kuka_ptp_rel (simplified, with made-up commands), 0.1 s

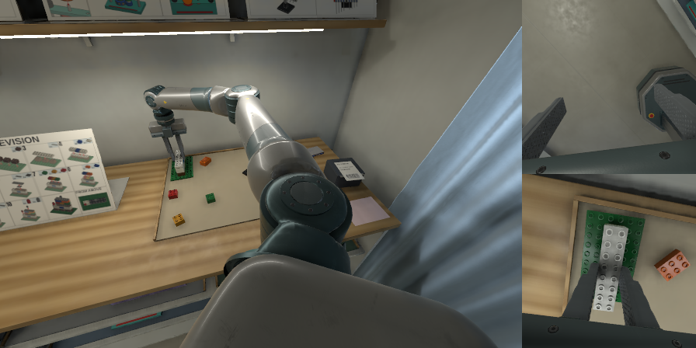R joints 89 63 -93 64 -88 86 -122, 637 -624 77, 1 0 -100, -83 -56 -1, 31. L joints 142 63 -111 91 114 -115 29, 494 491 424, 0 0 -100, 0 -100 0, 128. Torso joints 627. Base. Head -72 41. Camera 78 -79 580, 23 -72 -66, -95 -30 0

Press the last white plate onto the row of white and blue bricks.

R: PTP_REL {A1 0.07, A2 0.04, A3 0.02, A4 0.12, A5 -0.05, A6 0.11, A7 0.08}
R: GRIP(0.0)
L: PTP_REL {A1 0.05, A2 0.07, A3 0.01, A4 0.07, A5 0.00, A6 -0.02, A7 0.02}
